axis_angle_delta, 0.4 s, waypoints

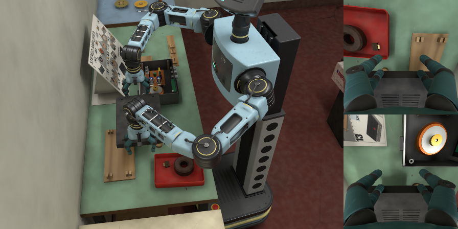R 444 -195 945, 1 -1 -100, -99 15 -1, 75, tips 18 -46 131, 19 46 131, -19 46 131, -19 -46 131. L 493 127 945, 1 1 -100, 99 -15 0, 76, tips 19 46 131, 19 -46 131, -19 -46 131, -19 46 131. Base. Camera 561 986 2030, -16 -67 -73, -96 27 -4

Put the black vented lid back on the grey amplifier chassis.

right position: -5.1 -6.3 0.5; rotation: 0.57 0.77 0.27 0.6; gripper: 7.6; thumb: 0.0 0.0 0.0; index: 0.0 0.0 0.0; middle: 0.0 0.2 0.0; ring: 0.0 -0.2 0.1
left position: -5.1 -7.6 0.6; rotation: -0.87 0.47 -0.13 0.8; gripper: 7.5; thumb: 0.0 0.0 -0.1; index: 0.0 0.0 0.0; middle: 0.0 0.0 0.0; ring: 0.0 0.0 0.0
base: 0.0 0.0 0.0
